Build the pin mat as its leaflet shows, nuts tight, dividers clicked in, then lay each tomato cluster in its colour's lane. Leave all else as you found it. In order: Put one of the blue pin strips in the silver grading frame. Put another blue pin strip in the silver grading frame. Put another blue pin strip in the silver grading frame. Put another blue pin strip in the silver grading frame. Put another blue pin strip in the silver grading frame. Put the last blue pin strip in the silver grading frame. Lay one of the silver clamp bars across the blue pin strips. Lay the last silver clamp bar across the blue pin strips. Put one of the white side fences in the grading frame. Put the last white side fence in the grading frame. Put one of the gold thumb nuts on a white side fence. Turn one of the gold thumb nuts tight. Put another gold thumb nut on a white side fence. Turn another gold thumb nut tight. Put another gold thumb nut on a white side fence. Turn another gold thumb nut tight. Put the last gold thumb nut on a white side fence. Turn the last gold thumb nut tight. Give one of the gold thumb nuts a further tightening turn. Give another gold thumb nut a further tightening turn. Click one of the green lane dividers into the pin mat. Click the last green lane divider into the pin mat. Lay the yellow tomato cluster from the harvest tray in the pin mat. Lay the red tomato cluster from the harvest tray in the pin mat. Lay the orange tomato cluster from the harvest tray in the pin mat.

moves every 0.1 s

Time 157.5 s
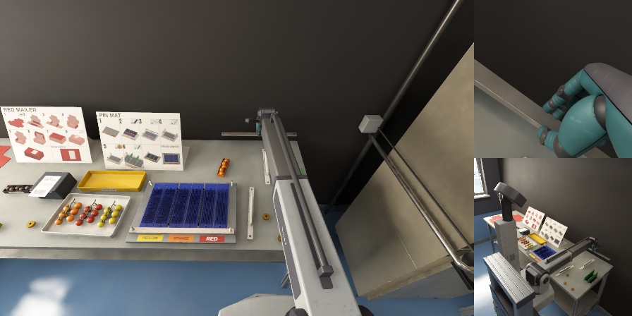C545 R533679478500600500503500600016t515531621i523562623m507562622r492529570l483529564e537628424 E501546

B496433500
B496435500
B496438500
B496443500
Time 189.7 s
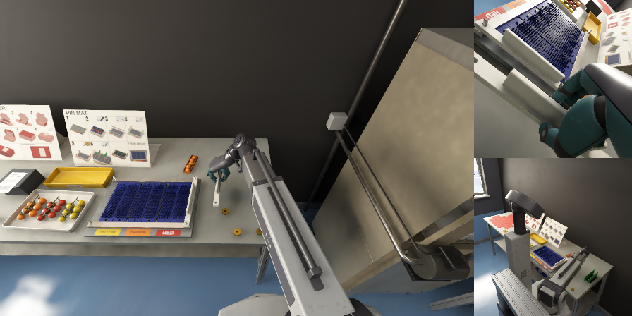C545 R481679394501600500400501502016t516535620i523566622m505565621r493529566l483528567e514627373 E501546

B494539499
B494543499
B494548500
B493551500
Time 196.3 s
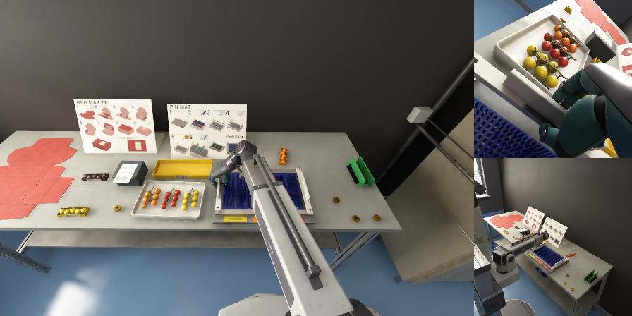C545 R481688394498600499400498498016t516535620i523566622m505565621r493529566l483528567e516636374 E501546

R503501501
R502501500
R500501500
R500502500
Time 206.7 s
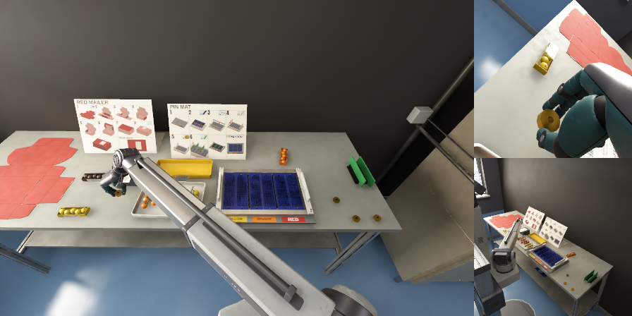C545 R376679379499600500400499501021t515528621i523564623m506563622r492529573l483528566e421628364 E501546

R547497523
R549500524
R550500524
R550500524
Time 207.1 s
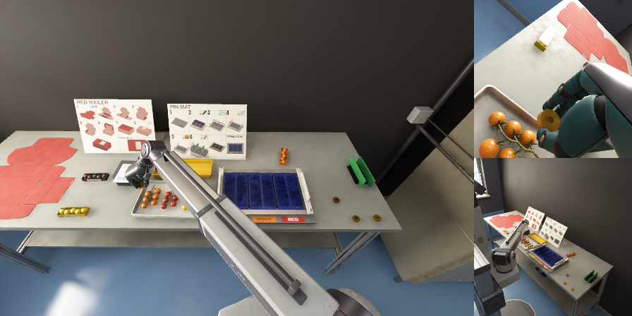C545 R395679388499600500400499501021t515528621i523564623m506563622r492529573l483528566e440628372 E501546

R549499524
R549499524
R549500524
R549500524
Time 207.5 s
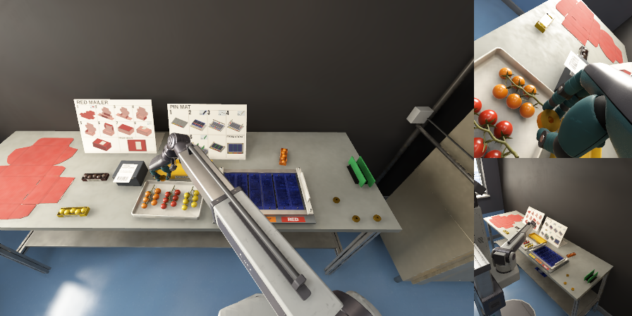C545 R419679399499600500400499501021t515528621i523564623m506563622r492529573l483528566e459628380 E501546

R549500524
R549500524
R549499523
R549499523
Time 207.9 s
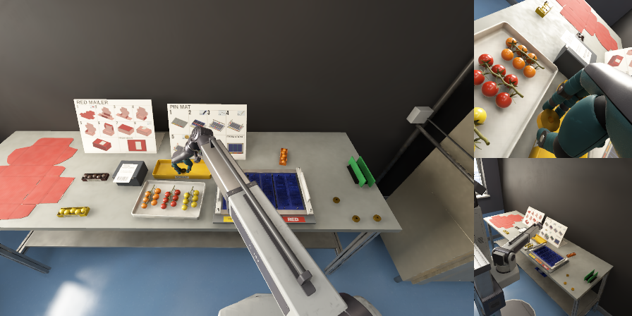C545 R441679409499600500400499501021t515528621i523564623m505563622r492529573l483528566e478628388 E501546

R549500524
R549500524
R549499523
R549499523
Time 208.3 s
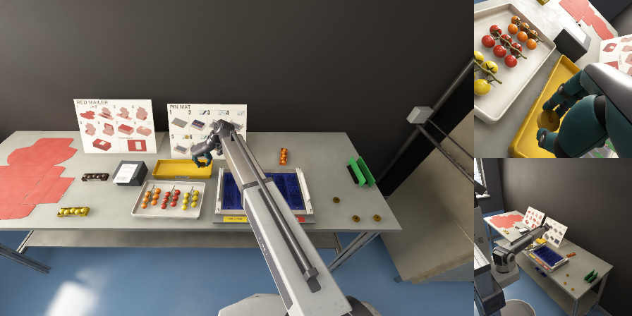C545 R460679418499600500400499501021t515528621i523564623m505563622r492529573l483528566e496628397 E501546

R549500524
R545502522
R538504518
R524511511
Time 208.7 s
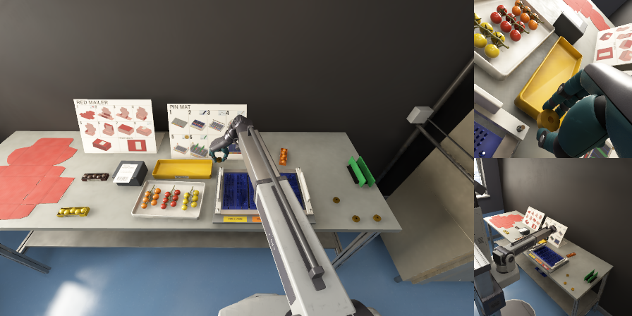C545 R480680427499600500400499501021t515528621i523564623m505563622r492529573l483528566e512629405 E501546

R510516504
R503511501
hold
hold
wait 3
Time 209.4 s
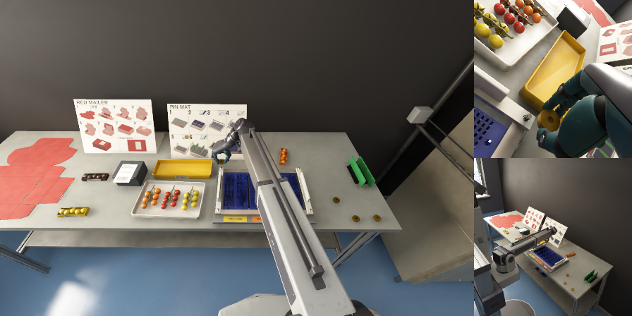C545 R481684428500600500400500501021t515528621i523564623m505563622r492529573l483528566e514633406 E501546

hold
R500501493
R500503486
R501505487
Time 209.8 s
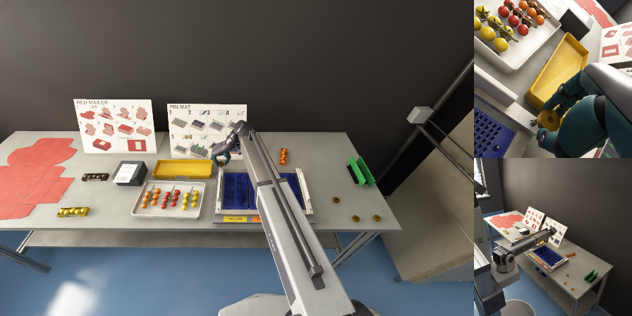C545 R481685424500600501400500501021t515528621i523564623m505563622r492529573l483528566e514633403 E501546

R501506493
R501505497
R501503499
hold
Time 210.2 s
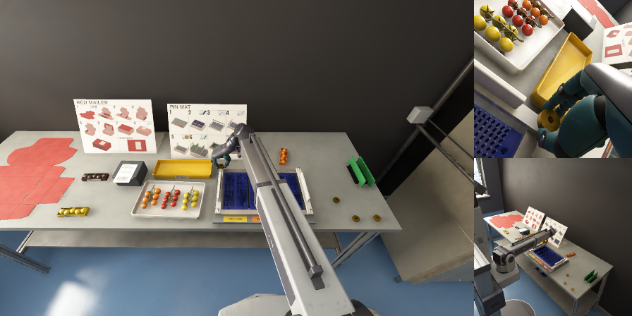C545 R481687422500600500400500501021t515528621i523564623m505563622r492529573l483528566e514635401 E501546

R501500501
R501501501
R502501501
R502501501
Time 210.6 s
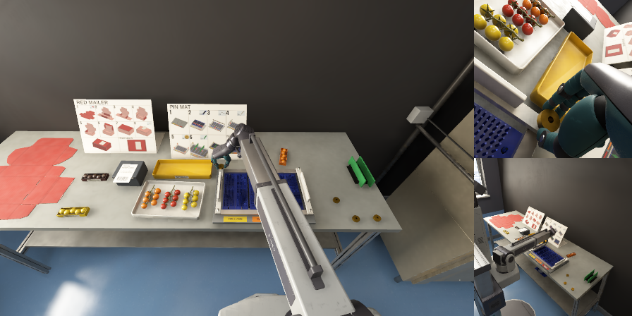C545 R481688423500600500400500501021t515528621i523565623m505563622r492529573l483528566e514636402 E501546

R501501500
R501501500
hold
hold
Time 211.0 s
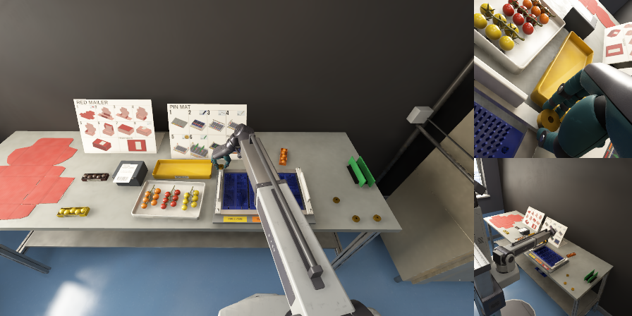C545 R481688423500600500400500501021t515528621i523565623m505563622r492529573l483528566e514636401 E501546

R501501500
R501502500
R501502500
R501502500500504500500
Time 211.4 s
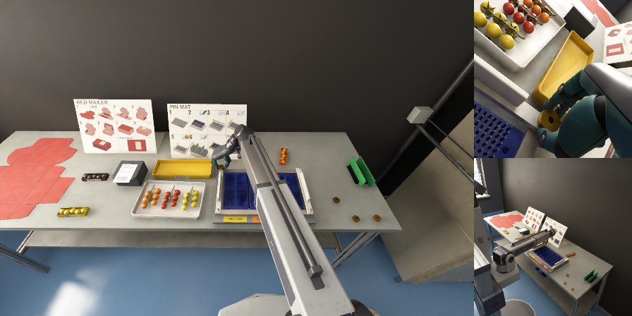C545 R481689423500600500400500502021t515528621i523564623m505563622r492529573l483528566e514637401 E501546

R501501500500521500500
R501501500500538500500
R501501500500546500500
R501501500500549500500
